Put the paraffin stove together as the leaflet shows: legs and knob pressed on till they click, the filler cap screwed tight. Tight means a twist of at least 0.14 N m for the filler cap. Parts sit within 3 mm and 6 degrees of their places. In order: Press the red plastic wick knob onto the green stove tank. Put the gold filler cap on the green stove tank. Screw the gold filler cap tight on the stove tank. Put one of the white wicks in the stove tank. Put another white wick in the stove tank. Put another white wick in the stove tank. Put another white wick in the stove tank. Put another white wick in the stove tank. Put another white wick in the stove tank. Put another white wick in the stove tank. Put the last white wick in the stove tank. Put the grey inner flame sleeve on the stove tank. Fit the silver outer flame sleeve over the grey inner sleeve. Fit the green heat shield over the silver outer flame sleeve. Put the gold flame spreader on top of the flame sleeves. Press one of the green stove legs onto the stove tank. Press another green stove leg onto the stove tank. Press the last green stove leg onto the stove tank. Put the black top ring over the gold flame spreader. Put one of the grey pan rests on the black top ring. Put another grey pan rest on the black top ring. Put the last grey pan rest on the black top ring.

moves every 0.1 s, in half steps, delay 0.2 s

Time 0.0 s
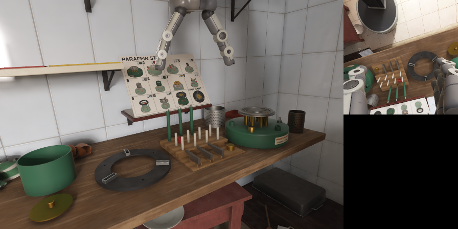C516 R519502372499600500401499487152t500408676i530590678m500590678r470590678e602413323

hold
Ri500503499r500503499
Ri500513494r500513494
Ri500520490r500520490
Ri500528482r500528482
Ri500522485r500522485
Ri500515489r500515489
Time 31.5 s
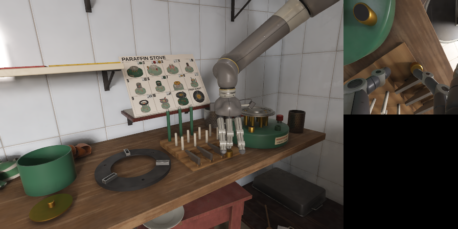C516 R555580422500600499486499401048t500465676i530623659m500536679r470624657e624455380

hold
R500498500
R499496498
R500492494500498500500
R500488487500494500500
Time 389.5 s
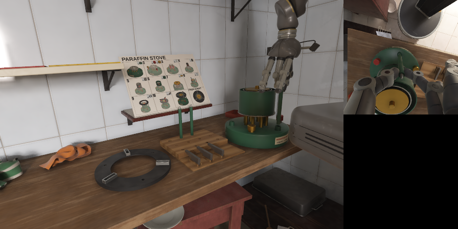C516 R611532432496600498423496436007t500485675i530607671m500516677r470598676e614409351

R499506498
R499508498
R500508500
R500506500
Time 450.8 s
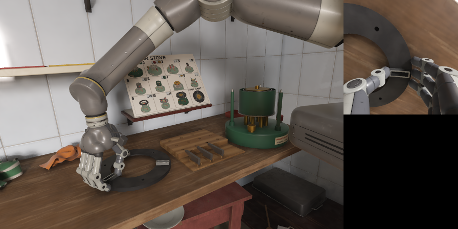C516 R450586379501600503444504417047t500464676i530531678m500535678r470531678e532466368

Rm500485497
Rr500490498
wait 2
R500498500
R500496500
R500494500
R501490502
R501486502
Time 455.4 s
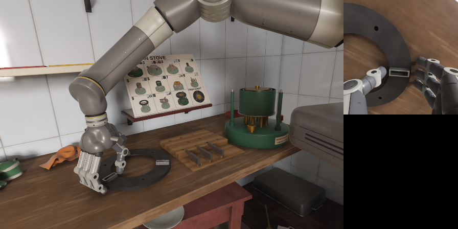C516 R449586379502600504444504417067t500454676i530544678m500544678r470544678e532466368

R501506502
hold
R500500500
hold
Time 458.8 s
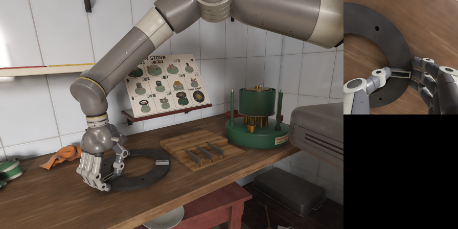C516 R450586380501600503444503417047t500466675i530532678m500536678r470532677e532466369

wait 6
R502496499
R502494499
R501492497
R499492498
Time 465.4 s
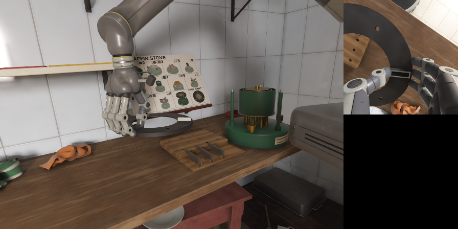C516 R474546388501600503445504417047t500465676i530532678m500536678r470532678e559432368

R547458517
R549460518
R549464518
R552468519
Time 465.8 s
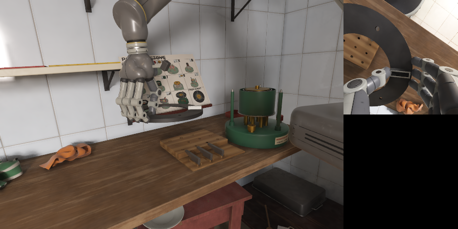C516 R484537392501600503445504417047t500465676i530532678m500536678r470532678e569425367

R553470521
R555472522504498499500
R558474523
R558474523
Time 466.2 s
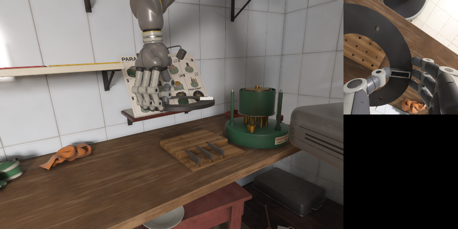C516 R494531396501600503445504417047t500465676i530532678m500536678r470532678e576421365

R554476525
R554478525
R556480524
R560480525501500497500
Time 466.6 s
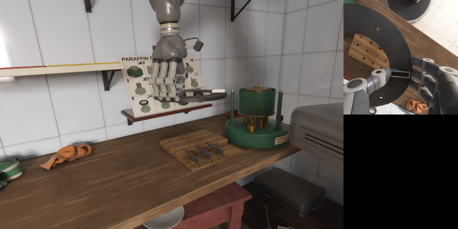C516 R508526402501600504446504416047t500465676i530532678m500536678r470532678e588415360

R560480525
R561482526501498497500
R561482526
R561484526
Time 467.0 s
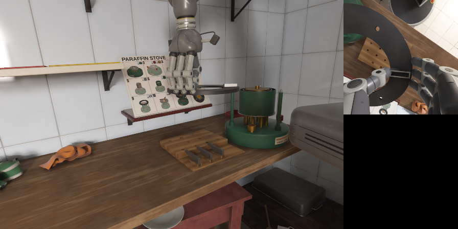C516 R521522407501600504446504416047t500465676i530532678m500536678r470532678e596412355

R562486524
R560490525
R560494525
R559498527
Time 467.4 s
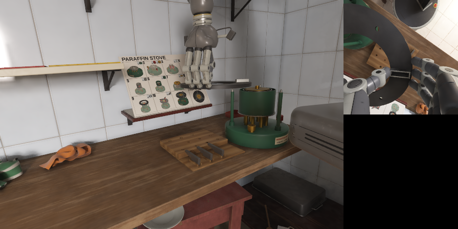C516 R533520412501600504447503415047t500465676i530532678m500536678r470532678e600411352

R560500525
R558498523
R560496523503498497500
R560496525
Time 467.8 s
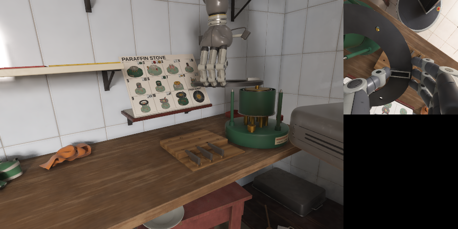C516 R546520418501600503447503416047t500465676i530532678m500536678r470532678e604410348

R560498525
R562500524
R562498524
R559498521502500499500
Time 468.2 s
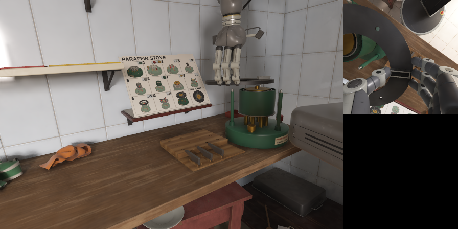C516 R561520424501600504448504415047t500465676i530532678m500536678r470532678e608409345

R554500518
R547504519
R543506518
R538508516501498497500
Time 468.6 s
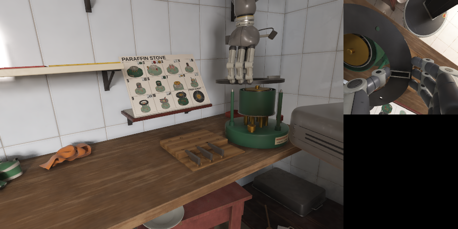C516 R573520429501600504448504415047t500465676i530532678m500536678r470532678e610409345

R533510513
R525512510
R519510506
R515508505
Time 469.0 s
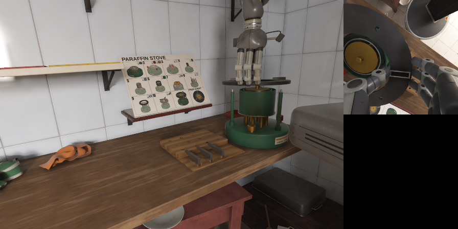C516 R580523432501600503448503414047t500465676i530532678m500536678r470532678e610409347

R510508505
R507508502
R504504500
R503502501
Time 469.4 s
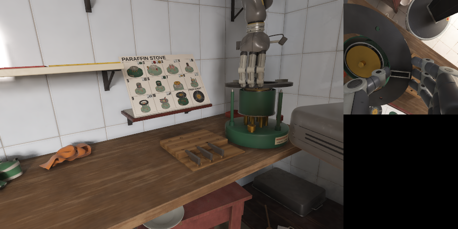C516 R583525433501600503448503414047t500465676i530532678m500536678r470532678e610409348

hold
hold
R502498499
hold
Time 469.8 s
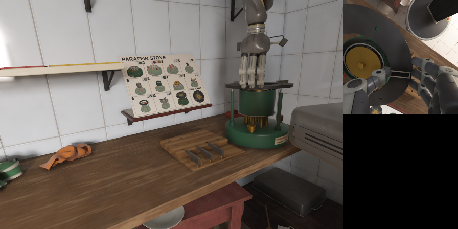C516 R583526433501600503448503414047t500465676i530532678m500536678r470532678e610409348

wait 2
R500498500
R500500500
R501502502
R501504502
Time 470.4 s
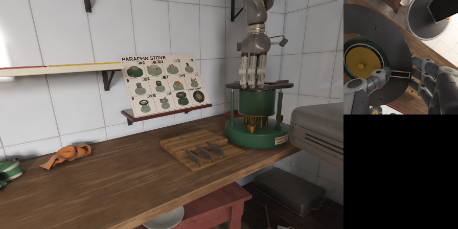C516 R583526433501600503448504414047t500465676i530532678m500536678r470532678e610409348

R503504501
R502502499
R502502499
R500504500
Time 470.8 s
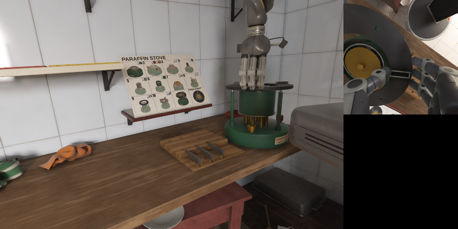C516 R584527433501600503448504414047t500465676i530532678m500536678r470532678e610409349

R500504500
R500504500
R502504499
R502504499
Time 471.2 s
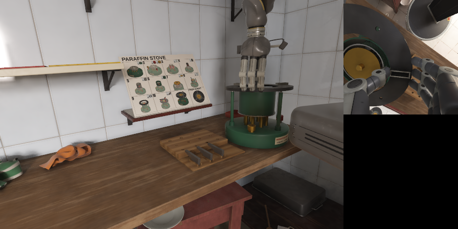C516 R584529433501600503448504414047t500465676i530532678m500536678r470532678e610409350

hold
R500500500
hold
hold
hold
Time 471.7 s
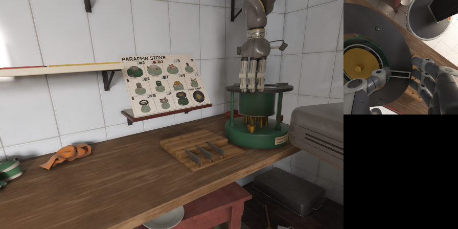C516 R584530433502600504448504414047t500466676i530532678m500536678r470532678e610410350

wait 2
R499500498
hold
R497500499
R498500501
R500502500
R499502498
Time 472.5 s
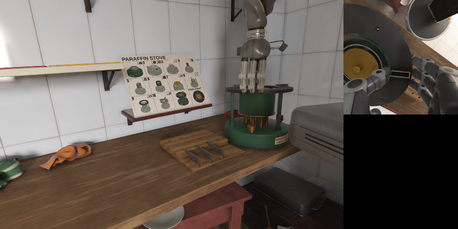C516 R583530433501600503448504414047t500465676i530532678m500536678r470532678e609410350

R501502497
hold
R501500502
R501500502
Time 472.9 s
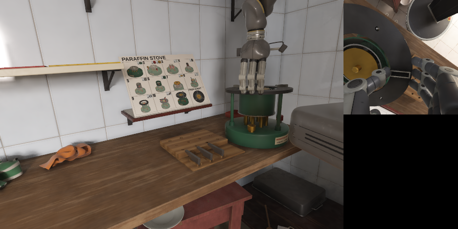C516 R583531433502600504448504414047t500465676i530532678m500536678r470532678e609410351

hold
hold
hold
hold
hold
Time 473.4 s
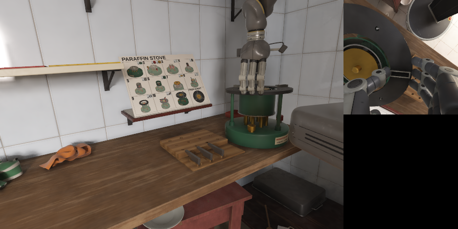C516 R583531433502600504448504414047t500465676i530532678m500536678r470532678e609410351

hold
R500500500
hold
R500502500
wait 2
R500498500500500500500
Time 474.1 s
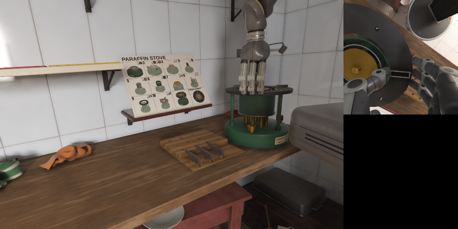C516 R583532433502600504448504414047t500466676i530532678m500536678r470532678e609410351

hold
R502500499
hold
R500500500t500511497i500496499m500493499r500496499
Rt500499500i500500501m500499500r500499500
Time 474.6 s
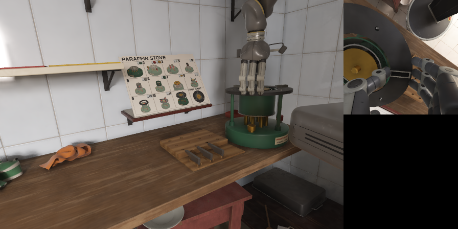C516 R583532433502600504448504414047t500466676i530532678m500536678r470532678e609410351

R500500500t500498500i500501500m500501500r500501500
Ri500501500m500501500r500501500
Rr500501500
Rt500498500i500503500m500502500r500503500
